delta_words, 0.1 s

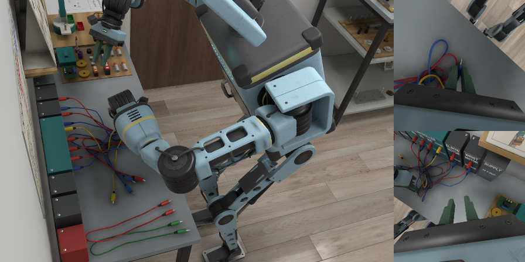R -216 926 1167, -25 86 -44, -88 -1 48, 23. L -72 1091 959, 18 97 15, 70 -1 -72, 11. Base. Camera 1110, 9 72 69, 99 -13 0

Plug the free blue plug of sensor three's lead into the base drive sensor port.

L right 0 tipaway 0 close 11 B500500500
